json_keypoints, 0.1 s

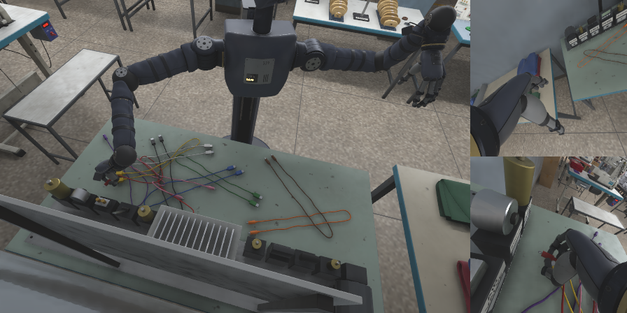R 501 -618 31, 22 -13 -97, -50 -87 0, 2, tips 18 34 106, 19 57 107, 7 45 63, -10 43 56, -22 42 51. L 354 497 376, 0 0 -100, -100 0 0, 96, tips 15 12 123, 21 -106 124, 4 -106 125, -13 -107 122, -28 -104 102. Base. Camera 954 -179 862, -57 8 -82, 6 100 5
{"right": {"points": [474.3, -602.7, 146.4, 506.5, -609.0, 30.5, 495.8, -627.8, 30.5], "thumb": [18.3, 34.2, 106.0], "index": [18.6, 56.6, 107.2], "middle": [6.7, 45.1, 62.7], "ring": [-9.8, 43.3, 56.0], "little": [-21.7, 41.6, 50.6]}, "left": {"points": [354.3, 497.2, 495.7, 296.3, 497.2, 375.7, 412.3, 497.1, 375.7], "thumb": [15.0, 12.0, 123.1], "index": [21.1, -105.7, 124.2], "middle": [4.0, -106.2, 125.3], "ring": [-12.6, -106.9, 121.5], "little": [-28.2, -104.4, 102.2]}, "base": [0.0, 0.0, 0.000]}

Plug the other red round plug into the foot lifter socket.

{"right": {"points": [472.9, -608.6, 146.3, 504.9, -615.4, 30.4, 494.8, -633.1, 30.4], "thumb": [18.8, 42.9, 101.5], "index": [19.6, 49.3, 103.2], "middle": [6.7, 45.1, 62.1], "ring": [-9.9, 43.4, 56.0], "little": [-21.8, 42.1, 50.2]}, "left": {"points": [354.2, 497.3, 495.7, 296.2, 497.3, 375.7, 412.2, 497.2, 375.7]}}
